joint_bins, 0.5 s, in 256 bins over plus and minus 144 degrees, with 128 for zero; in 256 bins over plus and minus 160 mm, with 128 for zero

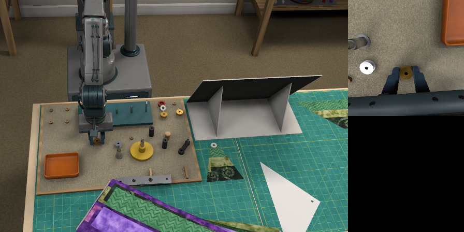R joints -2 18 -6 116 3 47 -6, 492 -23 27, 0 0 -100, 0 -100 0, 26. Torso joints 460. Base. Camera 1443 -17 1223, -65 18 -74, 16 98 9

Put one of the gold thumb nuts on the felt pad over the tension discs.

128 126 128 127 128 131 128 37 128 128 128 128
